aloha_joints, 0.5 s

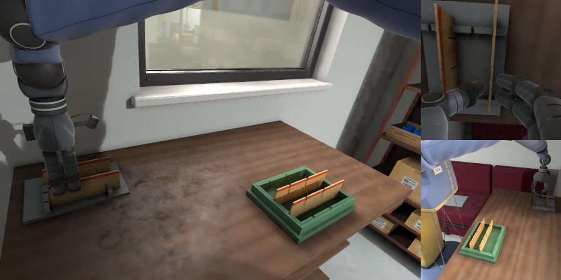R joints 111 -13 -121 71 -62 30 -2, 796 281 69, 0 0 -100, -100 3 0, 15, tips 0 -20 177, 15 18 178, -15 18 178. Torso joints 631. Camera 264 282 447, 70 -54 -46, -56 -82 11
[1.936, -0.222, -2.111, 1.240, -1.083, 0.530, -0.040, 0.10, 0.000, -0.020, 0.177, 0.015, 0.018, 0.178, -0.015, 0.018, 0.178, 0.631]

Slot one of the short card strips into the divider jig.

[1.932, -0.222, -2.112, 1.241, -1.081, 0.525, -0.039, 0.05, 0.000, -0.015, 0.177, 0.015, 0.014, 0.178, -0.015, 0.014, 0.178, 0.631]
